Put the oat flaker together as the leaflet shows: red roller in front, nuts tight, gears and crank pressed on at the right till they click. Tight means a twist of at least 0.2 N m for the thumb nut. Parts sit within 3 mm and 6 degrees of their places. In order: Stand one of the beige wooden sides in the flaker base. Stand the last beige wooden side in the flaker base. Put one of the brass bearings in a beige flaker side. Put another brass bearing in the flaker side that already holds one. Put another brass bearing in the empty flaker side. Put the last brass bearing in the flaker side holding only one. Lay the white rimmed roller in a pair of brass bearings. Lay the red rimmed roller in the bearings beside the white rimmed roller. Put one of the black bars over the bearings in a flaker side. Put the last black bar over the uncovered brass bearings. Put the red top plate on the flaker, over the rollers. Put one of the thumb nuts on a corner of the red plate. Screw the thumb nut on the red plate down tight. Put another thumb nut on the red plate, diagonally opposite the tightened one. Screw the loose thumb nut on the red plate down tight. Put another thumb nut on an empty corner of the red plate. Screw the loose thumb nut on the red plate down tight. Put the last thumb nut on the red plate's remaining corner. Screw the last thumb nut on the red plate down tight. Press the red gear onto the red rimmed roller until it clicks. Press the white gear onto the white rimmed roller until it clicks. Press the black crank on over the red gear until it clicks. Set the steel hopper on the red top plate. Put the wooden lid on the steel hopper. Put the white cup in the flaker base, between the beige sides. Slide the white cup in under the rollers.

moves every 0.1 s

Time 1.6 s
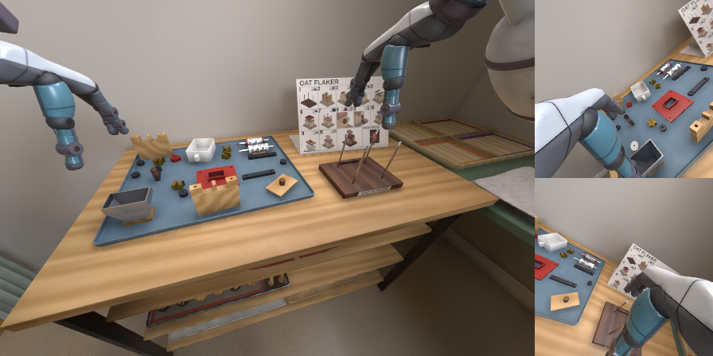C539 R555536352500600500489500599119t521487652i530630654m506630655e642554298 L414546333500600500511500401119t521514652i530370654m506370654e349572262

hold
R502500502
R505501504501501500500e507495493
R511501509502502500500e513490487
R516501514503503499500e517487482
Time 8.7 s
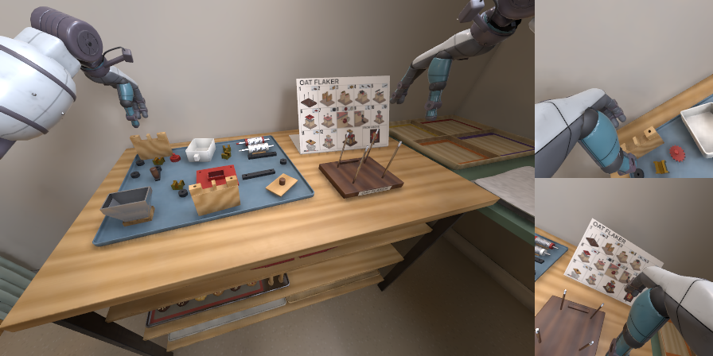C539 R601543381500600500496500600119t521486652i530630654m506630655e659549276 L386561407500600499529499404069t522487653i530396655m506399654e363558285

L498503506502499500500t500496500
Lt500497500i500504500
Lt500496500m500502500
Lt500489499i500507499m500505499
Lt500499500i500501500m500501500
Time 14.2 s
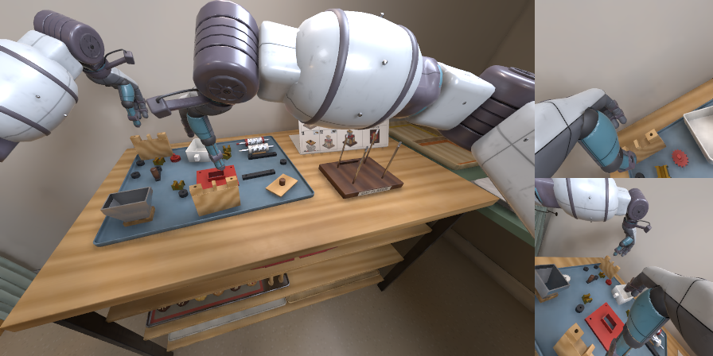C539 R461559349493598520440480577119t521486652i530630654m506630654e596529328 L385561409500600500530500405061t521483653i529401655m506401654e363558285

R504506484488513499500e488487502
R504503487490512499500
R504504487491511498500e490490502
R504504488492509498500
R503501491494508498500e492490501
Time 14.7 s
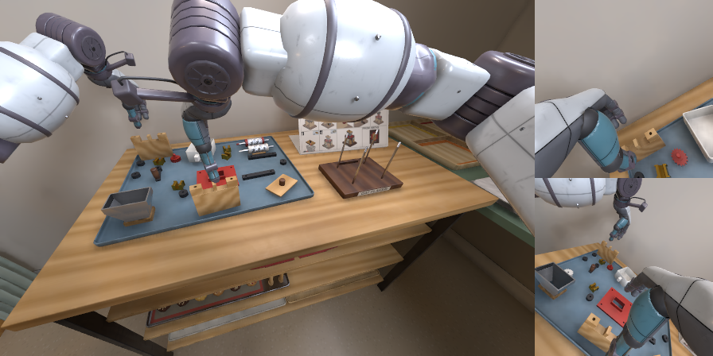C539 R464561342498600504457495590119t521486652i530630654m506630654e591525329 L385562409500600500530500405061t521483653i529401655m506401654e363559285

R503501493496507498500
R503501494497505498500
R501499496498504499500
R501500497e498496500
R500501499499501500500 Le500497499
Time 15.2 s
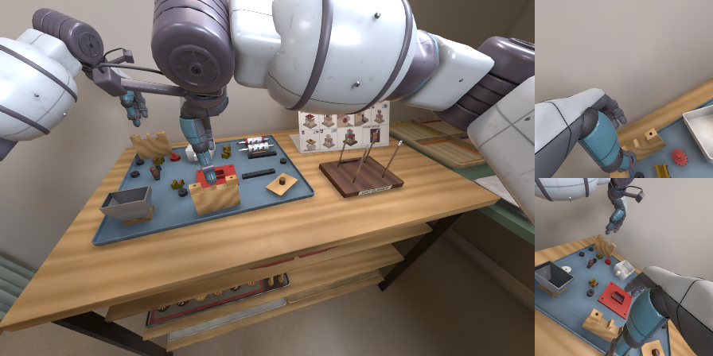C539 R465560339500600501464499593119t521486652i530630654m506630654e589521329 L385561408500600500530500405061t521483653i529401655m506401654e363559285

R500500500
hold
hold
hold
hold
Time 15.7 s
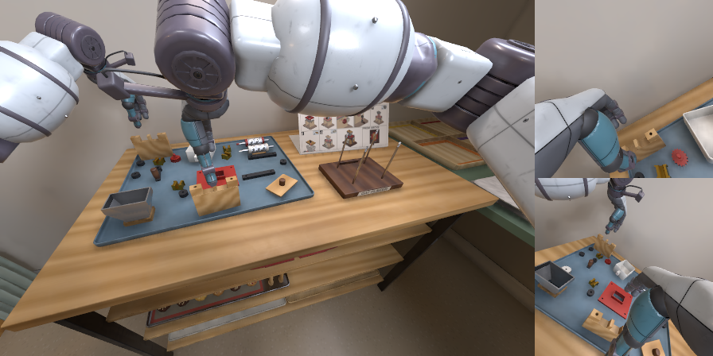C539 R465562339500600500464500593119t521486652i530630654m506630654e589522329 L385562409500600500530500405061t521483653i529401655m506401654e363559285

hold
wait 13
R500502499t500503501i500497501m500497500 L500502501i500501500
R501505499i500498501m500499500 L500505501t500499500m500501500
R501509500t500514504i500491503m500495501 L500509501t500496500i500502500
R501512500t500502500i500499500m500498500 L499512500t500498500
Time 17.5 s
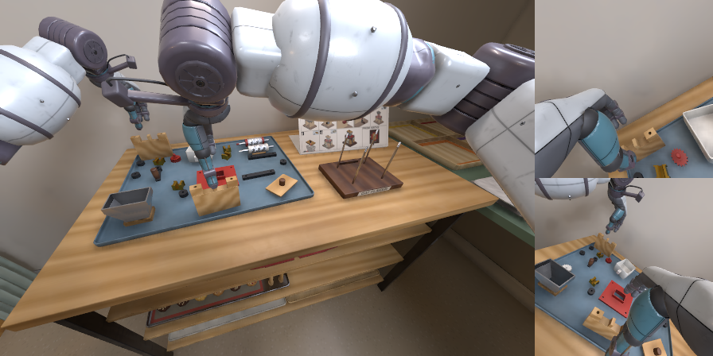C539 R465564339500600500464500593110t521494654i530623656m506627655e589523330 L385565409500600500530500405058t521481653i529403655m506402654e363560285

R500516500t500502500i500498500m500495500 L500515501t500497500i500502500
R499519501t500501499i500498499m500493500 L500516501t499500500m500501500
R499521501500500499500t500507500i500495499m500490500 L501518501t499500500
R500521501t500510500i500498498m500489500 L501519501t500500501m500501500
R500521500t500510500m500489500 L501519502t501500500m500501500
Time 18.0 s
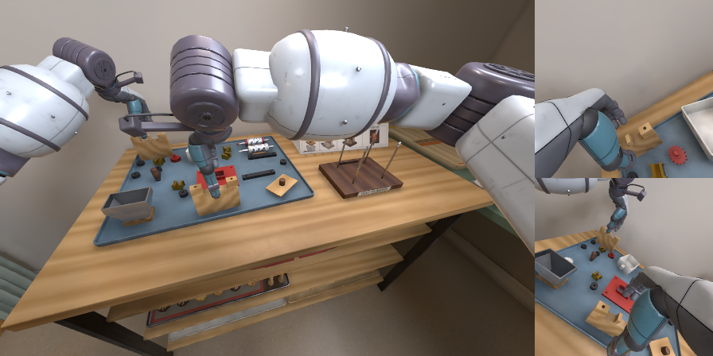C539 R465574339501600500464500593092t522502654i530615656m506614655e589529330 L386574410500600500530500405056t521480654i529404655m506403654e363565283

R500521500t500510500i500498499m500490500e502509501 L500519502t500499500i500501500m500501500
R500520500t500509500i500494500m500495500 L500521502499500500500m500502500e499506497
R500518500t500509500i500490500m500495500 L499520501t500499500i500502500
R501516499t500508500i500491500m500495500 L499516501t500497499i500502499m499500500
R501514499t500508500i500491500m500494500 L500515500t501493499i500505499m500501500
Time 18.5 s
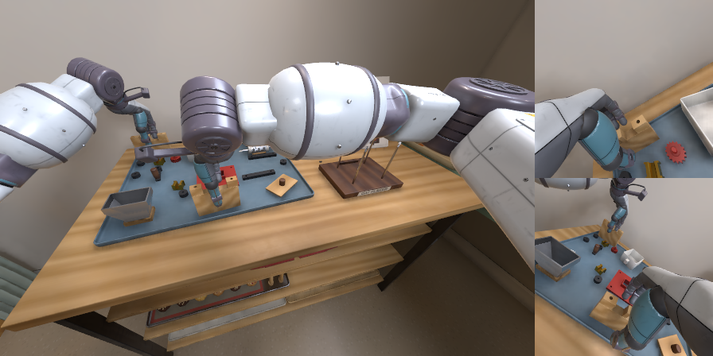C539 R465584339501600500464500593069t522515654i530605655m506604655e589534331 L385584410500600499530499405052t521478653i529406654m506405654e362568282

R500509500t500508500i500491500m500492500 L501510501t500499500i500501500m500500501
R500506500t500501500i500490500m500495500 L500506501m500501500
R500503500t500501500i500496500m500495500 Lm500501500
Rt500502500i500496500m500495500 L500501500
R500500500t500508499i500494499m500496499 Lt500501500
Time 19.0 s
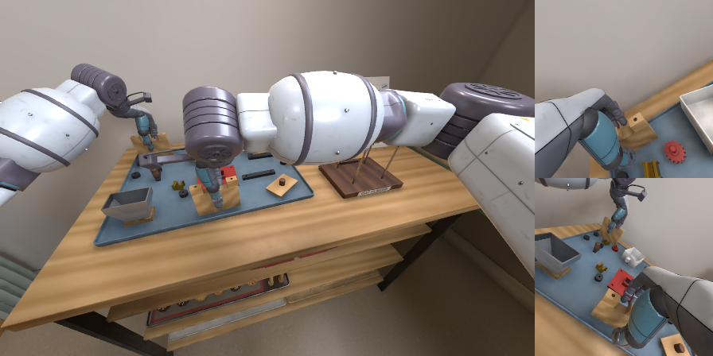C539 R465586339500600500464500593054t522521654i530595655m506595655e590536331 L386586411500600499530499405050t521477653i529407655m506406654e362570282

Rt500500499i500498500m500499500
Rt500501500i500499500m500499500
Rt500498500i500502500
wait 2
R499500501t500503500i500495500m500496500 Lt500496500i500504500m500503500
Ri500498500m500499500 L500500499i500503500m500501500
R499500501t501514498i500491499m500495499 L500500498t501486498i500509498m500505499
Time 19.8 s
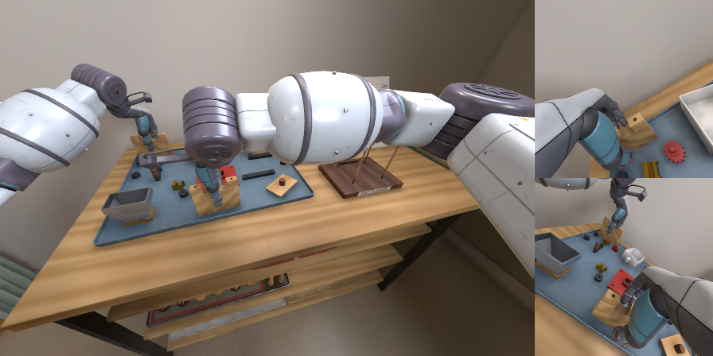C539 R465586339501600500464500593046t522524653i529590655m506591655e589536331 L386586410500600499530499405046t521475653i529410655m506408654e362570282

R499500501t500501500i500498500m500498500 L500500498t500499500i501502500m500502500
Rt500502500i500496500m500495500 Lt500498500i501504500m500505500
Rt499500501i500497500m500496500 Lt499500501i500502501m500504501
Ri500495500m500495500 Li500504500m500505500
Rt500503500i500496500m500495500 Lt500496500i500504500m500505500
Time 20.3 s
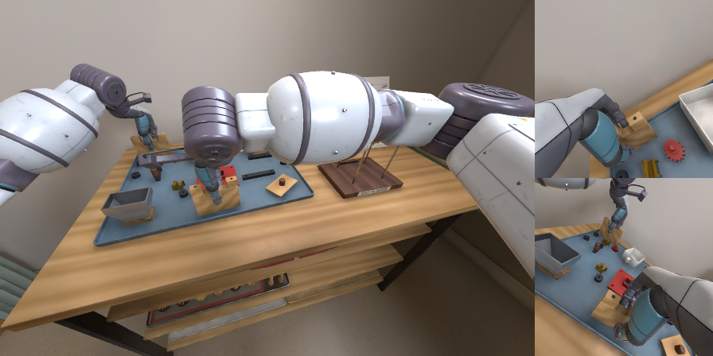C539 R465586340501600500464500593034t521530653i529584654m506585654e589536331 L386586410500600499530499405034t521469653i530416655m506414655e362570281

Rt500504500i500496500m500496500 Lt500496500i500505500m500505500
Rt500504500i500496500m500495500 L500500499t500496500i500504500m500505500
Rt500504500i500496500m500495500 Lt500496500i500505500m500505500
Rt500504500i500496500m500495500 Lt500496500i500505500m500505500
Rt500504500i500495500m500495500 Lt500496500i500505500m500505500
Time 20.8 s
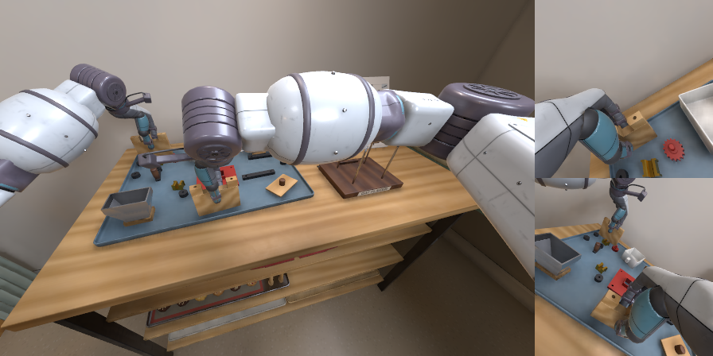C539 R465586340500600500464500593022t522535653i529578654m506578654e589536331 L386586410500600499530499405021t522464653i530423655m506422655e362570281

Rt500504500i500495500m500495500 Lt500496500i500505500m500505500
Rt500504500i500495500m500495500 Lt500496500i500505500m500505500
Rt500501500i500495500m500498500 Lt499500500i500500499m500505500
Rt500509497i500495498m500498498 Lt501489497i500507497m500503498
Rt502522493i500488495m500494497 Lt502476492i499514495m500506497
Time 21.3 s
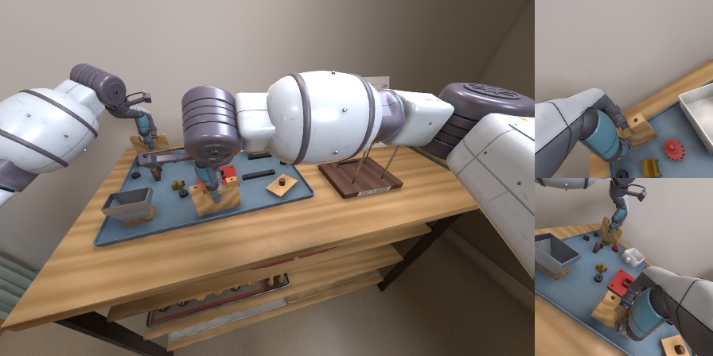C539 R465586340500600500464500593015t522538653i529573655m506574654e589536331 L386586410500600499530499405015t522462654i530427654m506427655e362570281

Rt503534487i500481491m500490495 Lt504464486i499521492m500510495
Ri500479491m500489495 Lt504466486i499522491m501510495
Rt504532487m500488495 L500500500i500523491m501512495
Rm501488495
hold
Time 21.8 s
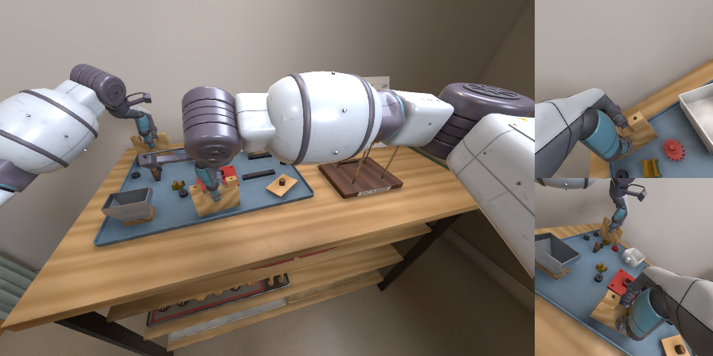C539 R465586340501600500464500593012t522541653i531572654m505573654e589536331 L386586410500600500530499405012t522459653i532427655m506426655e362570281

Ri498479491
hold
hold
R501494501 L500496500
R501488501 L500490501500501500500
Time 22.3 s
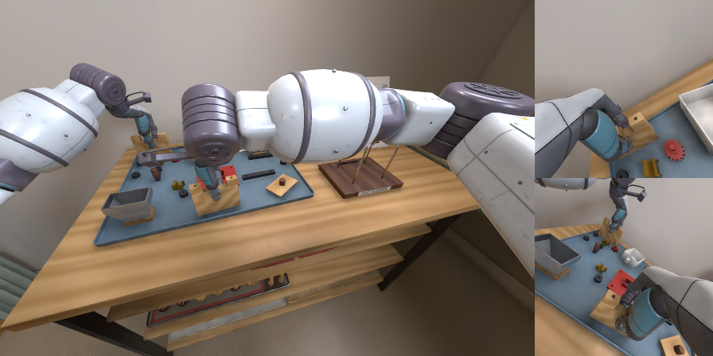C539 R465585340501600500464500593012t522541653i531572654m506574654e589535331 L386585410500600499530499405012t522459653i532428655m506426655e362570281

R501480500 L500480501
R501474499e502485499 L500473500
R502468500500499501500 L500467499500501500500e500484505
R503466501499498500500 L500467498500502500500
R505467502500495500500 L501467498501503500500
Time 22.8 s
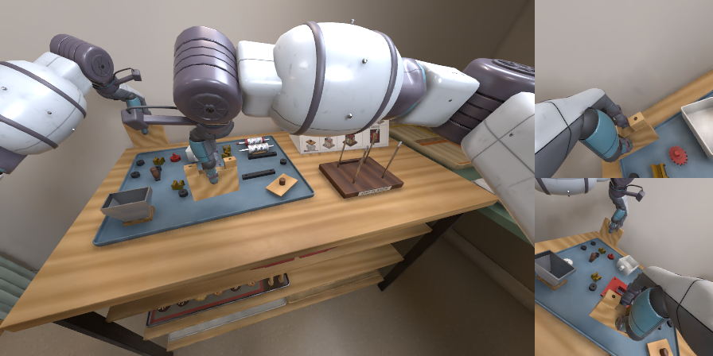C539 R466570340500600500462500593012t522541653i531572654m506574654e590527330 L386570410500600500527500404012t522459653i532428655m506426655e362563284

R509472502500491500500 L503474498500505500500
R515474505500488500500e525492490 L507478497500507500500
R522474507499488500500 L512479495500509500500
R528474509499488501500 L518480492500511500500
R531476510500488501500 L523480490500511500500
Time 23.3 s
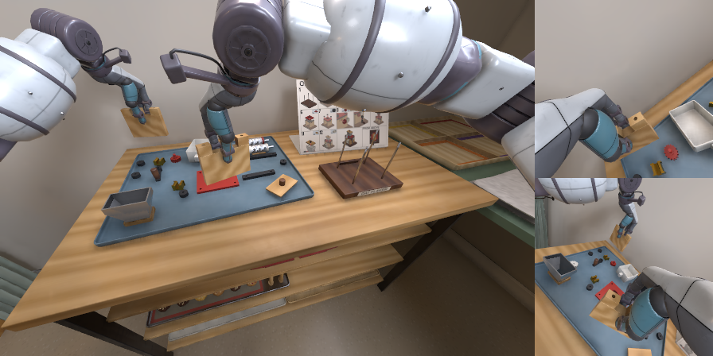C539 R476557344500600500444500583012t522541653i531572654m506574654e603525325 L391559407500600500512500401012t522459653i532428655m506426655e363559285

R535479511500488500500 L528480490500510500500
R538481512500488500500e537502480 L531481491500510500500m500513493
R538483513500488500500 L534483489499511500500
R537484513499488500500 L536486486499511500500e504495505
R536487512499488500500 L536486485500511500500
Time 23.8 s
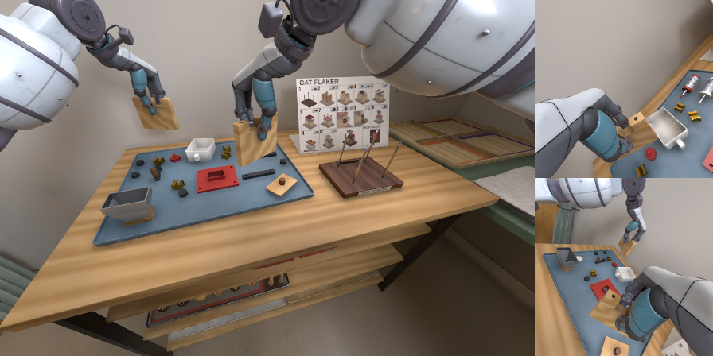C539 R495547350500600500427500568012t522541653i531572654m506574654e622527315 L409550401499600500493500400012t522459653i532428655m505427654e365557288

R535490511500488500500 L535487486500511499500
R535492512500488500500 L533489488499510499500
R534492513499488500500 L531493490499510500500
R534494513499488500500e517506486 L530496491499511500500
R534495512500488500500 L529497492500511499500
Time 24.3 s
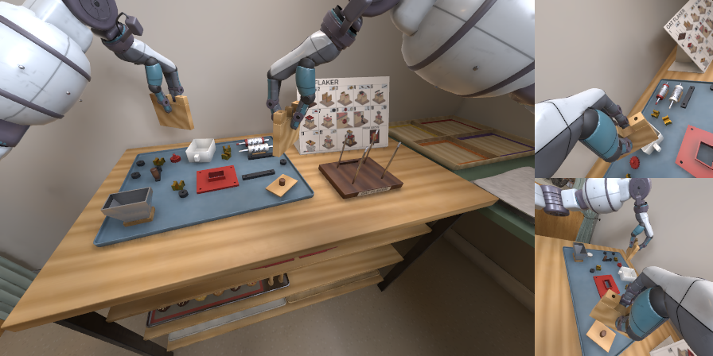C539 R514544356500600500413500550012t522541653i531572654m506573654e633533306 L426547395499600500473500404012t522459653i532428655m505427654e368557291

R535494511500488500500 L529497490500511499500
R536495511500488499500 L528498489499510499500
R537496512500488499500 L528496489499510500500
R536498512499488500500e511504490 L528496490500511500500
R537498512499488500500 L529497490500511500500e507501507
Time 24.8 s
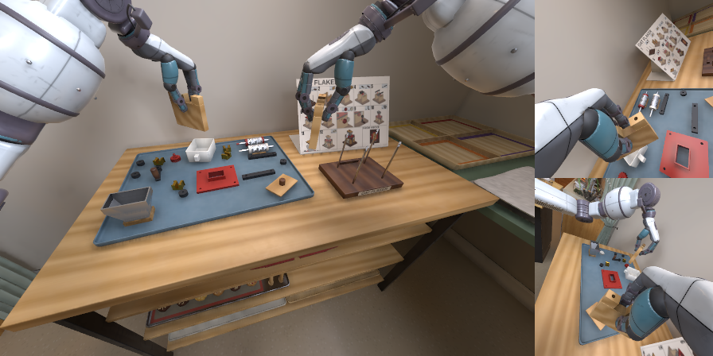C539 R533541362500600500404500529012t522541653i531572654m506573654e641535300 L441544390499600501455500411012t522459653i532428655m505427654e372556294

R537497512500488499500 L529498489499510499500t505467487i496523490
R537495512500488499500 L529494490500510499500
R537498512499488499500 L530498490499511500500
R536497514500488499500 L530497491500511500500i502523491m502510496
R536499514500488499500 L529497491500511500500
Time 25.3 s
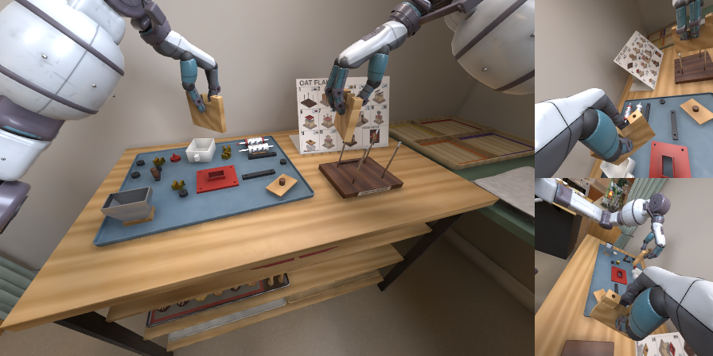C539 R551540369500600500400500509012t522541653i531572654m506573654e643537297 L455543385499600500440500420011t523459653i526427654m505429653e378557299

R535500511499489499500 L527498491500511500500t503466486m501509496
R534500509499490499500e501498499 L527498490499510499500
R534501509500491499500 L529499489499510499500e512500508
R534501510500492499500 L530499489500511500500
R535502510500493499500 L532497490500511500500
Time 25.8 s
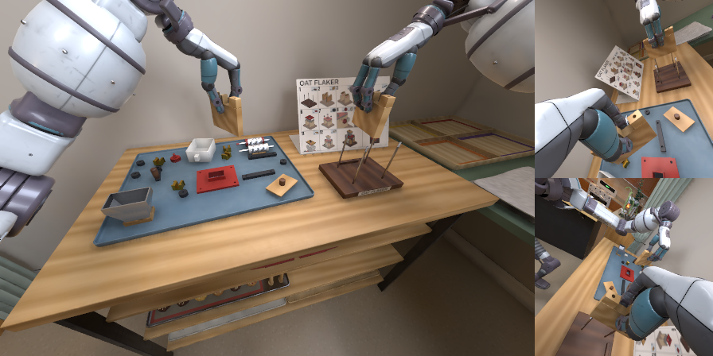C539 R571540375499600500401499489012t522541653i531572654m506573654e644537296 L472543379499600501424500435011t523459653i528427655m506428654e385557304

R537506510500493499500 L531501491499510500500
R537506511500493499500 L532500491500510500500
R535506511499493499500 L531500490500511500500t502467487i501524490
R531505508499494498500 L532499489500511499500
R527504506500495498500 L532499490500511499500
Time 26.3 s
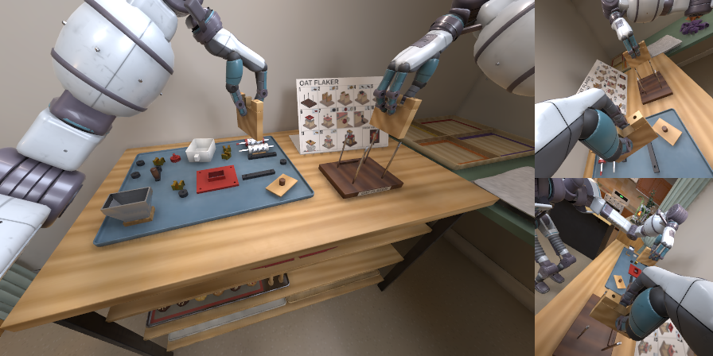C539 R589543380500600500403499477012t522541653i531572654m506573654e644539297 L489543374500600501413500450012t523459653i531427655m506428654e394558309

R519503505500497499500 L532498491500510500500
R512503503500498499500 L532497491499510500500
L532498490499511500500
R501500500 L531500490500511499500
L527499491500509499500e517497507
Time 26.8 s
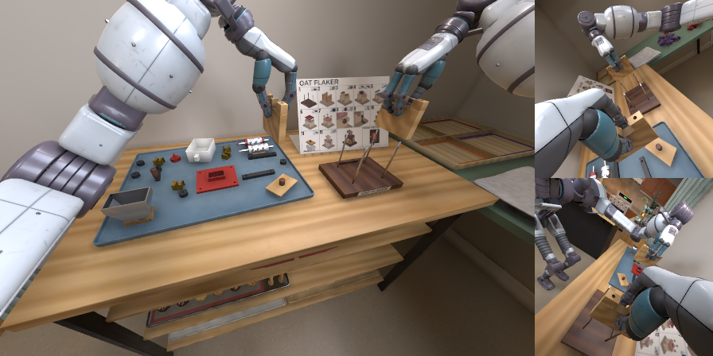C539 R594544381500600500403500475012t522541653i531572654m506573654e643539298 L506542369500600500405500468012t523459653i531428655m506428654e406557315

L522499493500507500500
L516499495500505500500
L511500496500504500500
Lt501466486
hold
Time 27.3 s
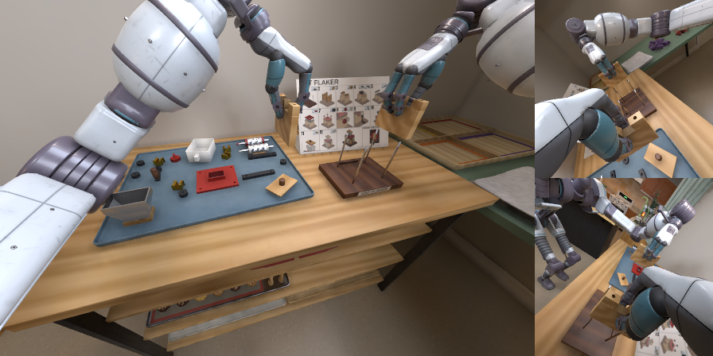C539 R594544381500600500403500475012t522541653i531572654m506573654e643539298 L512542367500600500403500475012t522459653i531428655m506427654e412556317

Rt505532488i498478491 L499499500
hold
R500500500
hold
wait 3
R499500500500499500500
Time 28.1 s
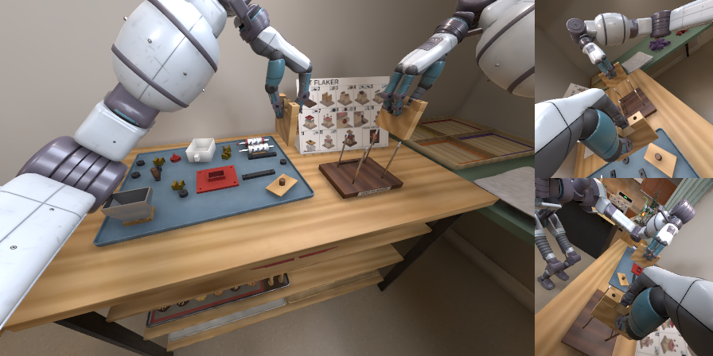C539 R594545381500600500403500475011t523541653i529573654m506573654e643539298 L512542368500600500403500475012t522459653i531428655m506427654e412556317

R499501499
R498502499500498500500
R499502498500497500500
R498503498500497500500
R498503498500497500500
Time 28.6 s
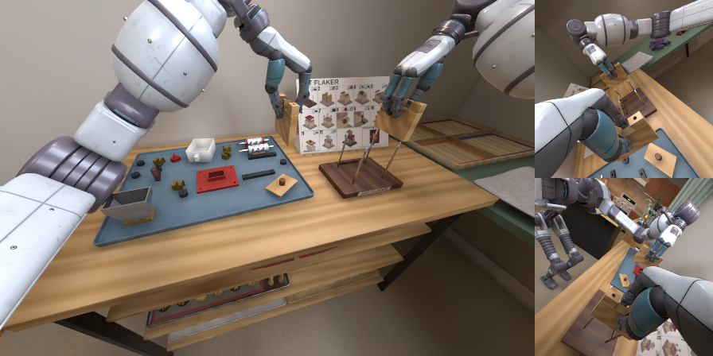C539 R593546381500600500404500471011t523541653i529573654m506573654e643540298 L512542368500600500403500475012t522459653i531428655m506427654e412556317

R499502498500497500500t503532487e501498498
R499501499
hold
hold
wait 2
R500499499
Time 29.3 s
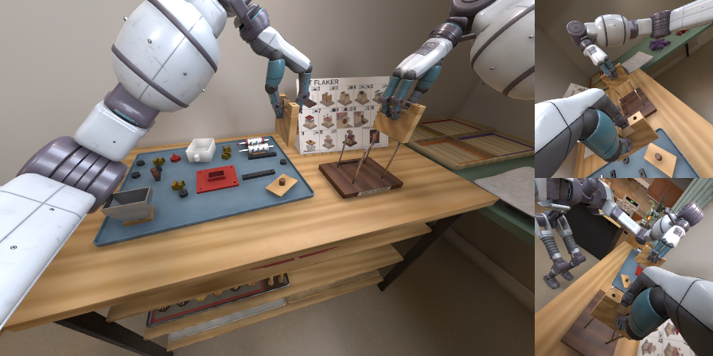C539 R593547380500600500405500468011t523541653i529573654m506573654e643539298 L512542368500600500403500475012t522459653i531428655m506427654e412556317

hold
hold
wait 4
R500500499501501500500
R500500498501502500500
R501501498
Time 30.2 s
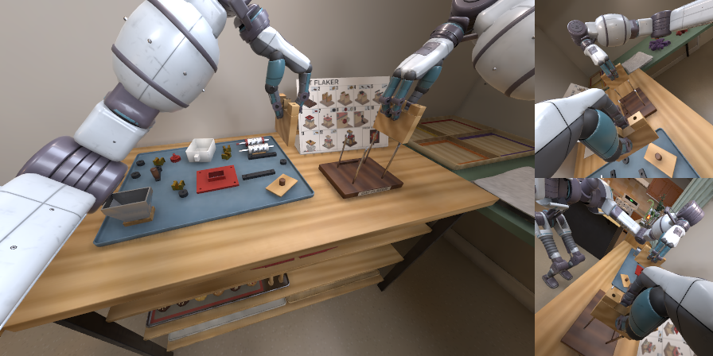C539 R593547380501600500405501470011t523541653i529573654m506573654e644539297 L512542368500600500403500475012t522459653i531428655m506427654e412556317

R501502499
R500502500
R500502501
R500500500 Li498524489m501510496
hold
hold
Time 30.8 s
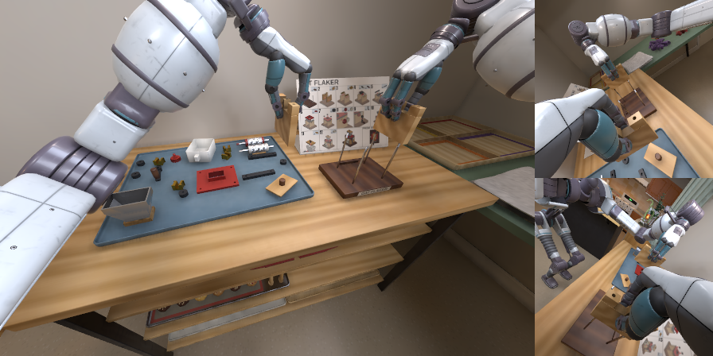C539 R593547380500600501405501470011t523541653i529573654m506573654e644540297 L512542368500600500403500475012t521459653i528428654m506427654e412556317

Rt502531487 Li501523490
hold
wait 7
R500500501
hold
R500500502
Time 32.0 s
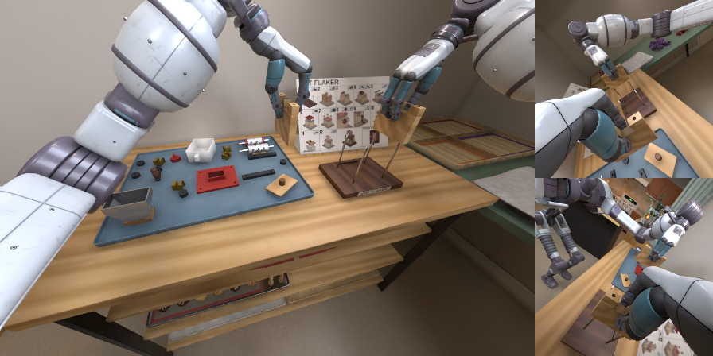C539 R593547380500600501405501470011t522541653i529573654m506573654e644540297 L512542368500600500403500475012t520459653i527427654m507427654e412556317

hold
hold
R500499500
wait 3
R500500500
R500501500
R500502500
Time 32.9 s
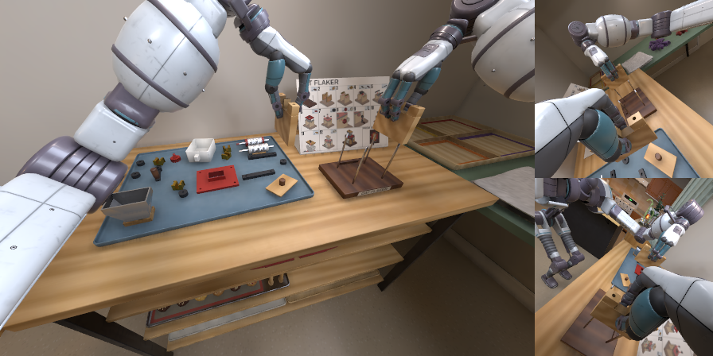C539 R593548380500600501405501470012t522541653i529573654m506573654e644540297 L512542368500600500403500475012t520459653i527427654m507427654e412556317

R500503499
R500502499
R500502500
R500502500
R500503500
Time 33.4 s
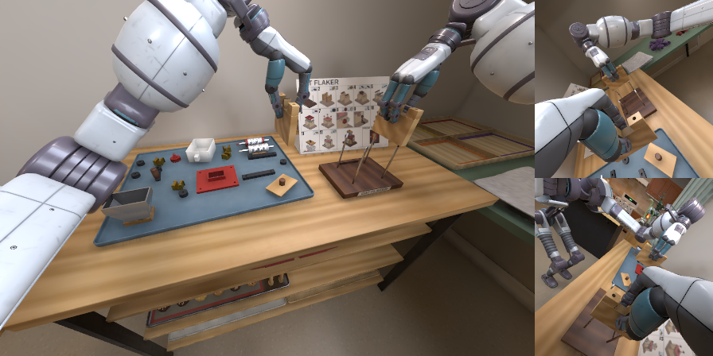C539 R593549380500600501405501470011t522541653i529573654m506573654e644541297 L512542368500600500403500475012t520459653i527427654m507427654e412556317

R500502500
R500502500
R500502499
R500502499
R500502500
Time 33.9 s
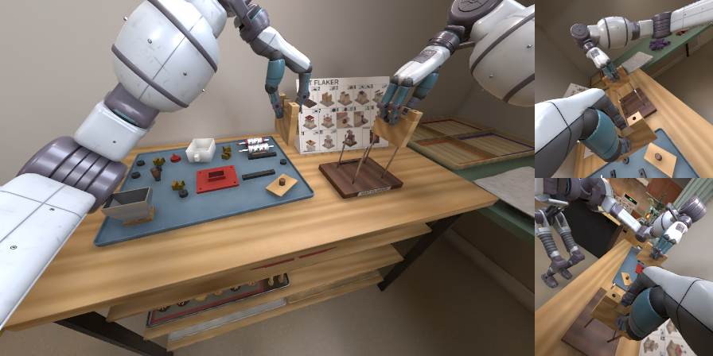C539 R593551380501600501405501470011t522541653i529573654m506573654e645541296 L512542368500600500403500475012t520459653i527427654m507427654e411556317

R500503500
R500503500t501531487
R500502500
R500502500
hold
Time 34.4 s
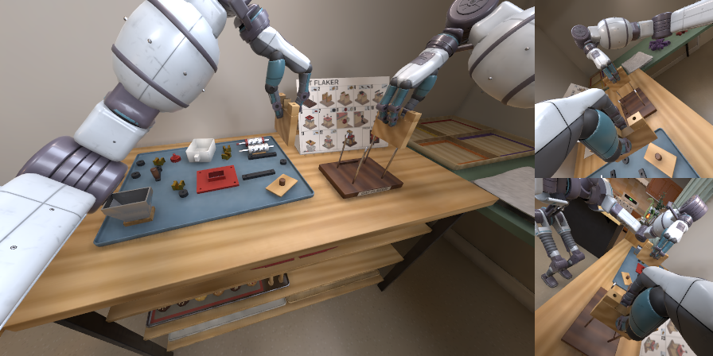C539 R593552380500600501405501470011t522541653i529573654m506573654e645542296 L512542368500600500403500475012t520459653i527427654m507427654e412556317

R500502500
hold
R500501500
R501500499
hold
R500499499
R498499500
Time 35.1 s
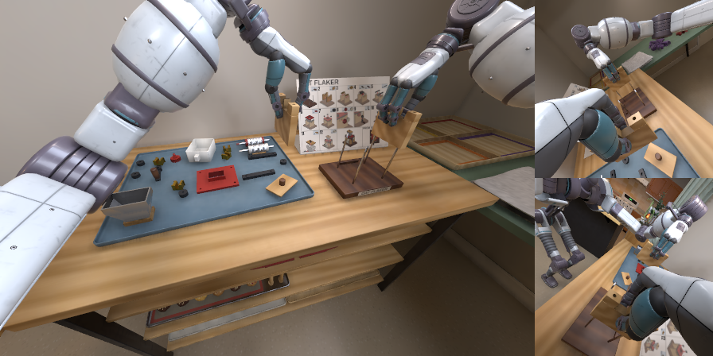C539 R593552380500600500405501470012t522541653i529573654m506573654e645542296 L512542368500600500403500475012t520459653i527427654m507427654e412556317

R499500499
R500501499
R500502499
R500502500
hold
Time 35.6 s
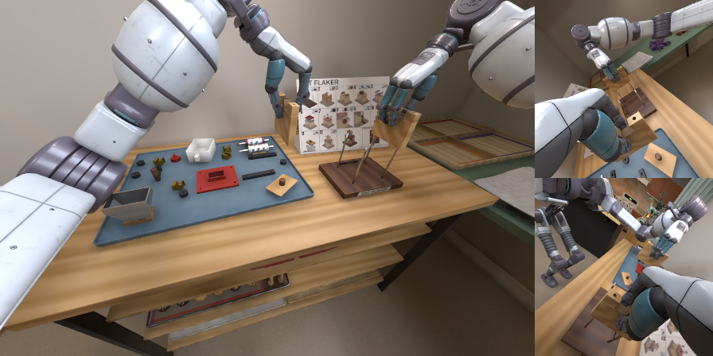C539 R593552380501600501405501470011t522541652i529573654m506573654e645542296 L512542368500600500403500475012t520459653i527427654m507427654e412556317

R500500501
R500500502
hold
R501499500 Lt504467487i502524490m499510496
R501498500
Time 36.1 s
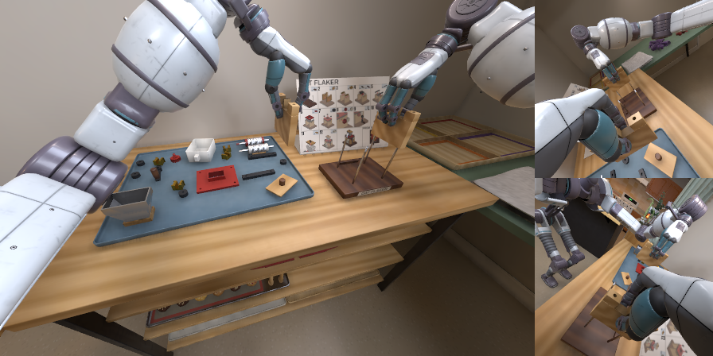C539 R593552381501600500405501470012t522541652i529573654m506573654e644542297 L512542368500600500403500475012t520459653i527427654m506427654e412556317

R500500500
R499502500
R500503500
R500503500
hold
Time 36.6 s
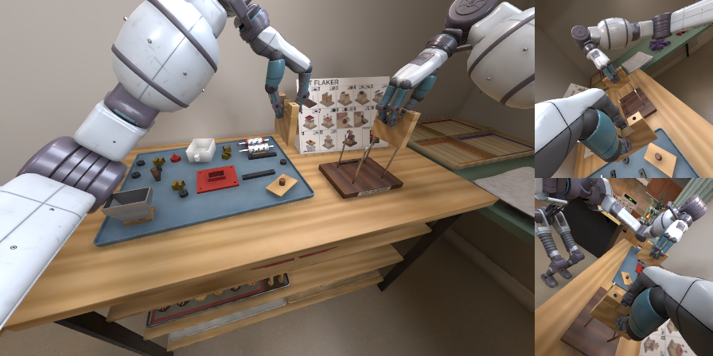C539 R593552381500600500405501470011t522541652i529573654m506573654e645542297 L512542368500600500403500475012t520459653i528427655m505427654e412556317

R502502500
R502501499
hold
R500501500
R500502500
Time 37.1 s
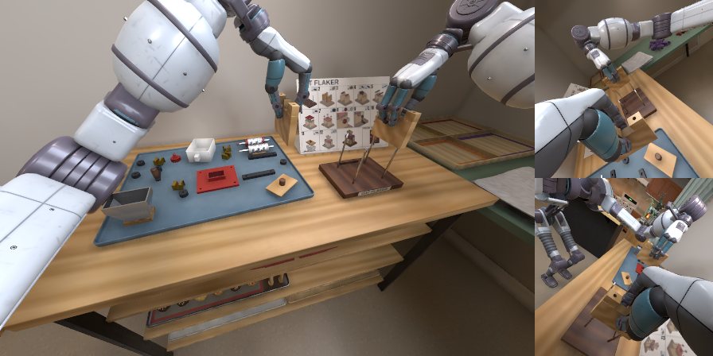C539 R593552381500600500405500470012t522541652i529573654m506573654e644542297 L512542368500600500403500475012t520459653i528427655m505427654e412556317

hold
hold
R501501498
hold
R501501500
hold
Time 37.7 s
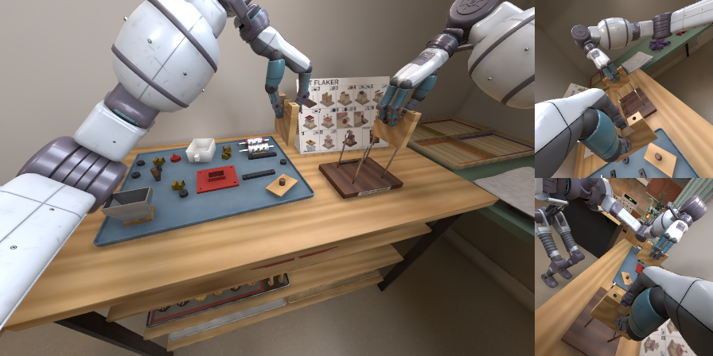C539 R593552381500600500405501470012t522541652i529573654m506573654e645542296 L512542368500600500403500475012t520459653i528427655m505427654e412556317

hold
R500502500
hold
R501500498
R500500499
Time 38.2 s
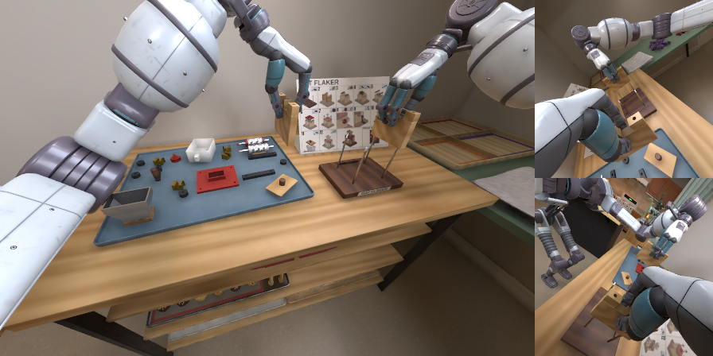C539 R593552380500600500405500470012t521541652i529573654m506573654e645542296 L512542368500600500403500475012t520459653i528427655m505427654e412556317

R500501500
R500502500
R500503500
hold
R500502499
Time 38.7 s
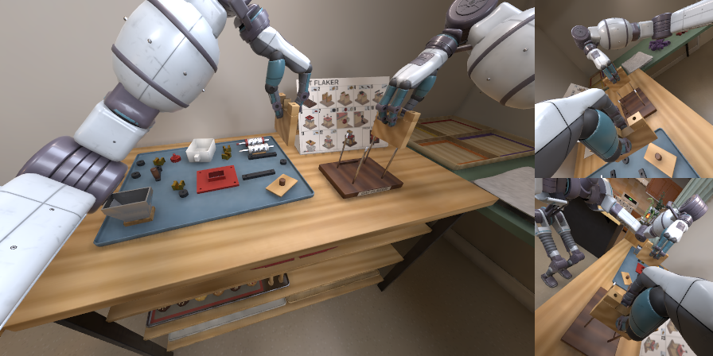C539 R593552381501600500405501470011t521541652i529573654m506573654e645542297 L512542368500600500403500475012t520459653i528427655m505427654e412556317

R500501499
hold
R500501500
hold
R500502500
hold
R499501500
R499500499
R500500500
R500501500
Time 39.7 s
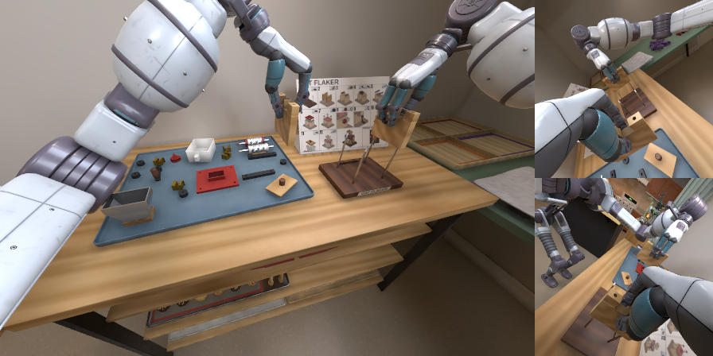C539 R593552380501600500404501470012t521541652i529573654m506573654e644542297 L512542368500600500403500475012t520459653i528427655m505427654e412556317

R500502500
hold
hold
R499501500
hold
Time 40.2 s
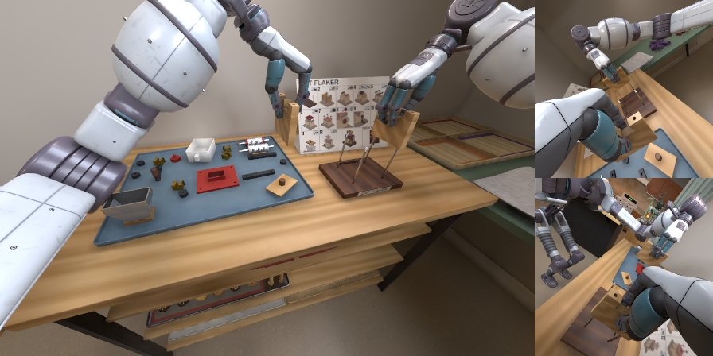C539 R592552381501600500404501470012t521541652i529573654m506573654e644542297 L512542368500600500403500475012t520459653i528427655m505427654e412556317

R500501500
hold
R500502500
hold
hold
R500501501
